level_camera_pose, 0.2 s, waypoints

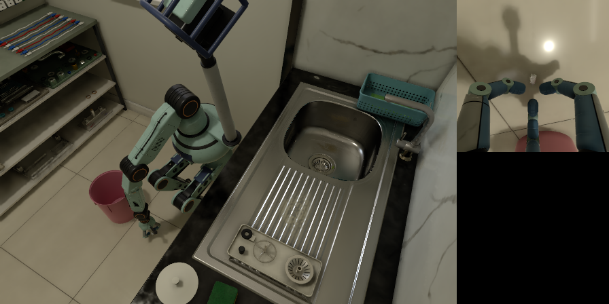R -482 1687 790, 0 100 0, -97 0 -24, 25, tips 0 -22 133, 18 10 133, -17 10 133. Base. Camera 1714, -1 77 64, 100 1 0
R380922448500600500403500476025t500500500i500500500m500500500 B500500500

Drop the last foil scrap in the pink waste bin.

R380923447500600500403500476027i501500500m499501500
